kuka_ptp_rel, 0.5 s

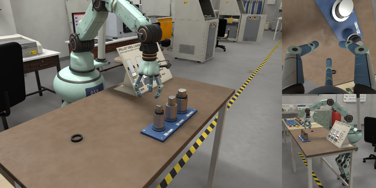R joints 13 38 71 3 64 49, 580 -128 143, 0 1 -100, 46 -89 -1, 63, tips 0 -39 146, 34 19 146, -34 20 146. Torso joints 282. Base. Camera 1091 -843 511, -56 73 -39, 79 61 0

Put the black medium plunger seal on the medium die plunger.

PTP_REL {A1 10.50, A2 0.25, A3 6.57, A4 1.64, A5 -6.71, A6 -11.60}
GRIP(63.3)
